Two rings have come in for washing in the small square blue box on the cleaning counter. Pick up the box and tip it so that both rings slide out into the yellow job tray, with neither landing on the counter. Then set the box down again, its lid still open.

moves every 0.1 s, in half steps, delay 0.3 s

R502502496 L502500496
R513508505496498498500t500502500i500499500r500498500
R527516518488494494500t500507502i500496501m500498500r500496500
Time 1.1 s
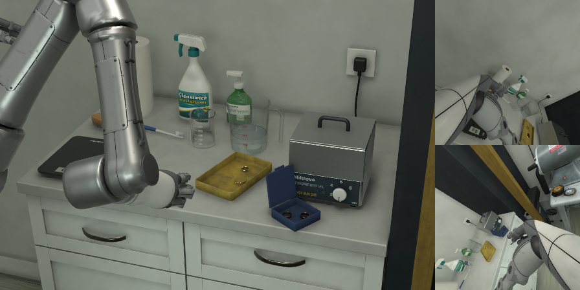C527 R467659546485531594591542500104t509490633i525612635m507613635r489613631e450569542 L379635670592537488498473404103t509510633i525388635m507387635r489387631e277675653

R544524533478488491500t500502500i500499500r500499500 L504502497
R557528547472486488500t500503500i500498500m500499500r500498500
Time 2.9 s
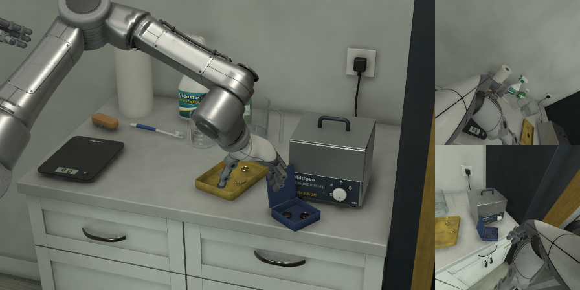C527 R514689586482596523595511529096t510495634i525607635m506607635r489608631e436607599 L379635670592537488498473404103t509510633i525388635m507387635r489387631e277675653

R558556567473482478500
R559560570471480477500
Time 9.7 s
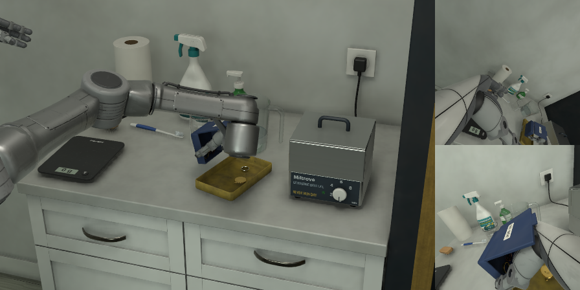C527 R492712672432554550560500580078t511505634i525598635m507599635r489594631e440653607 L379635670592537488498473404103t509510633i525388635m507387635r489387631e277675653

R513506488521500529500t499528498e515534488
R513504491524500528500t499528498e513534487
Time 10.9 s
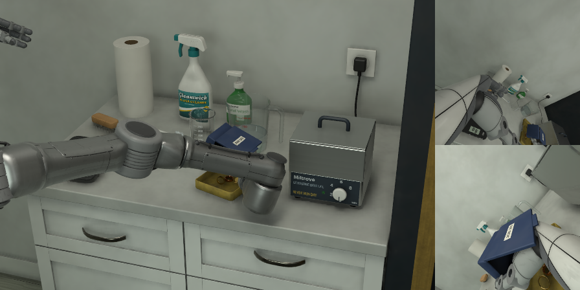C527 R496712668420494559559500581078t511505634i525598635m507599635r489594631e455675592 L379635670592537488498473404103t509510633i525388635m507387635r489387631e277675653

Rt498528498
Rt498528498
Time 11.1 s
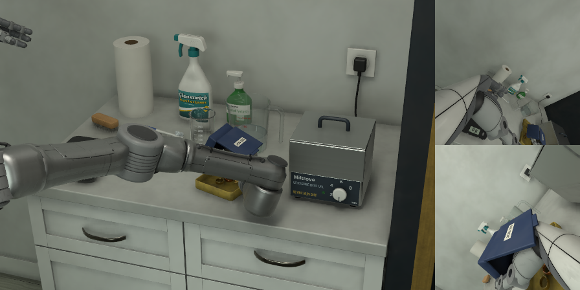C527 R497712668420494559559500580078t511505634i525598635m507599635r489594631e456676592 L379635670592537488498473404103t509510633i525388635m507387635r489387631e277675653

Rt498528498
Rt498528498
R503504499t498528498
Rt498528498
Rt498528498
R503502499t498528498
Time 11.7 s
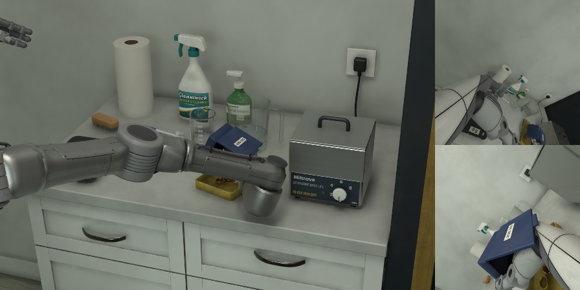C527 R497712668420494559560500580078t511505634i525598635m507599635r489594631e456676592 L379635670592537488498473404103t509510633i525388635m507387635r489387631e277675653

Rt498528498
R500500500496500496500t498528498
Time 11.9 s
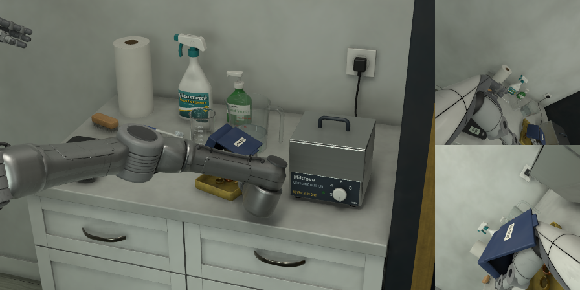C527 R496712668420494559560500580078t511505634i525598635m507599635r489594631e456676592 L379635670592537488498473404103t509510633i525388635m507387635r489387631e277675653

R498498504489500486500t498528498
R495496506483500476500t498527498
R493494505479500471500t498527498
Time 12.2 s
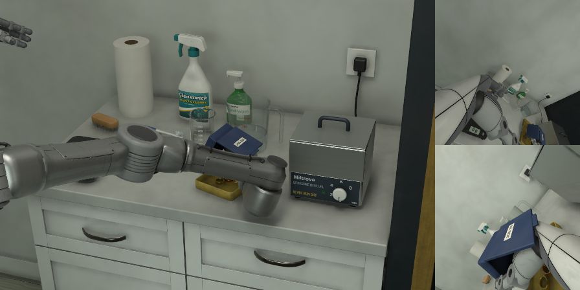C527 R496712668420495560560500580078t511505634i525598635m507599635r489594631e455675593 L379635670592537488498473404103t509510633i525388635m507387635r489387631e277675653

R489494508476500468500t498528498r501498501
R489496508474498467500t498528498
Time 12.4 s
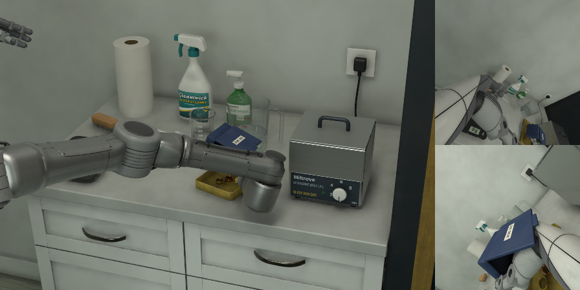C527 R495712669420508560560500580078t511505634i525598635m507599635r489594631e452673595 L379635670592537488498473404103t509510633i525388635m507387635r489387631e277675653

R489498508476498468500t498528498
R491498509476500468500t497527498
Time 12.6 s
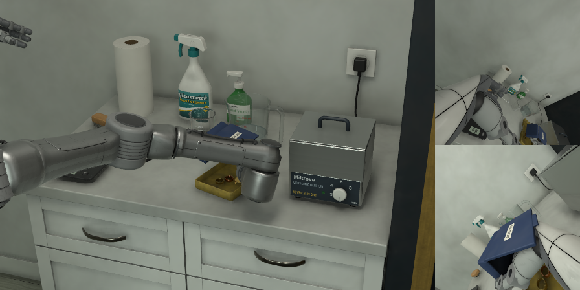C527 R495712670422519559560500580078t511505634i525598635m507599635r489594631e448670600 L379635670592537488498473404103t509510633i525388635m507387635r489387631e277675653

R489500508476500468500t497528498r500499500
R487498507476498468500t497528498
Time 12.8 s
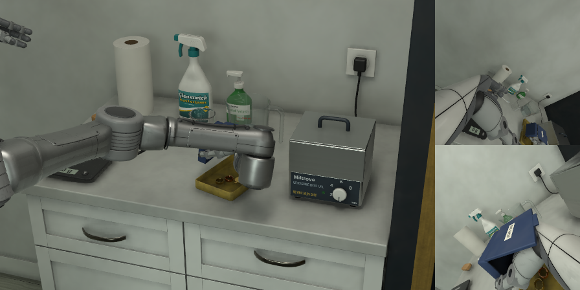C527 R493712671424534556560500580078t511505634i525598635m507599635r489594632e443668603 L379635670592537488498473404103t509510633i525388635m507387635r489387631e277675653

R491500504476500468500t497528498e429480534
R496500500476504468500t497528498
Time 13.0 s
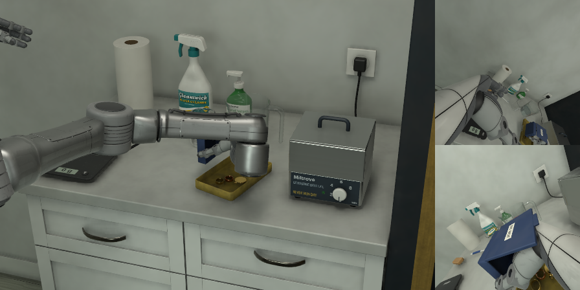C527 R492712672429547553560500580078t511505634i525598635m507599635r489594632e438666606 L379635670592537488498473404103t509510633i525388635m507387635r489387631e277675653

R505500487475506469500t497528498
R514500467475508469500t497528498
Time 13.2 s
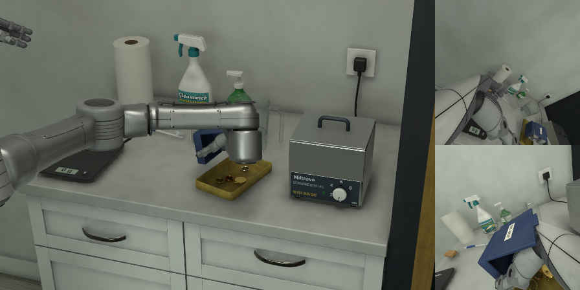C527 R491713672436560548560500580078t511505634i525598635m507599635r489594632e433665609 L379635670592537488498473404103t509510633i525388635m507387635r489387631e277675653

R529498447475508469500t497528498
R539498432473508469500t497528498
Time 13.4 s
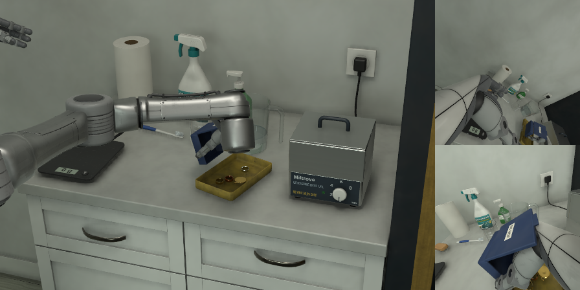C527 R492713671444570544562500579078t511505634i525598635m507599635r489594632e428664611 L379635670592537488498473404103t509510633i525388635m507387635r489387631e277675653

R549500421472508470500t497528498
R554504415473508473500t497528498e478510504
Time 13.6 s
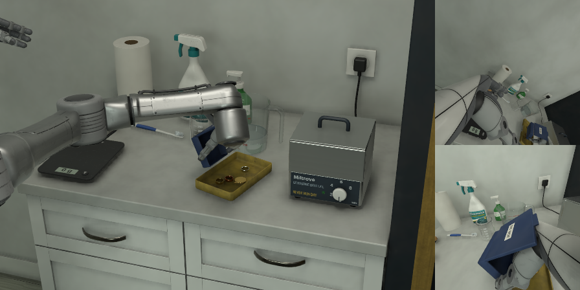C527 R496713664457582537565500576078t511505634i525598635m507599635r489594632e424665612 L379635670592537488498473404103t509510633i525388635m507387635r489387631e277675653

R559508411475508474500t497528498
R563510411475508474500t497528498
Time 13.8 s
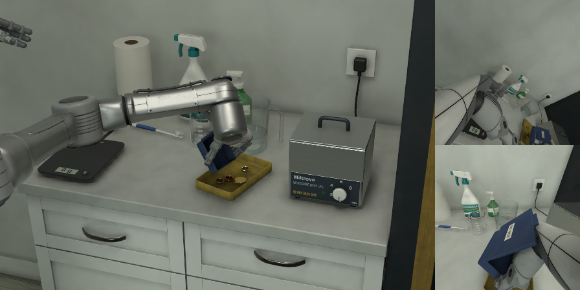C527 R500713658465588532567500574078t511505634i525598635m507599635r489594632e422667612 L379635670592537488498473404103t509510633i525388635m507387635r489387631e277675653

R564512414474508476500t497528498
R567514415473508478500t497528498
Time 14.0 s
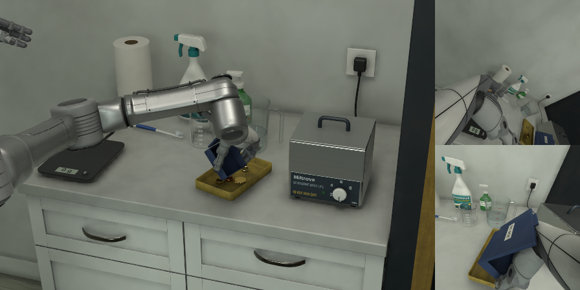C527 R506713649474593525569500572078t511505634i525598635m507599635r489594632e423668612 L379635670592537488498473404103t509510633i525388635m507387635r489387631e277675653

R569516421474508476500t497528498
R569520425472508475500t497528498e500530491
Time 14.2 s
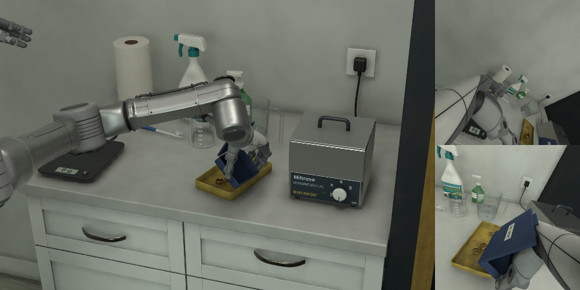C527 R513714640484597517571500570078t511505634i525598635m507599635r489594632e425671610 L379635670592537488498473404103t509510633i525388635m507387635r489387631e277675653

R568526431471508474500t497528498
R564534440469510473500t497528498
